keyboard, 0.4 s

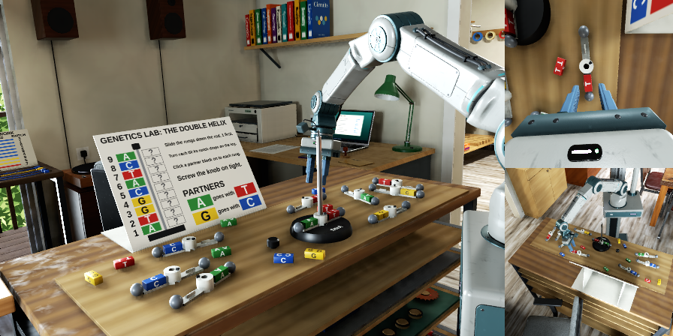R 168 326 1229, -18 97 -18, -72 0 70, 36. Camera 401, -1 22 98, 100 6 0

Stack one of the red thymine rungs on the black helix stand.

> d1 f32 s3
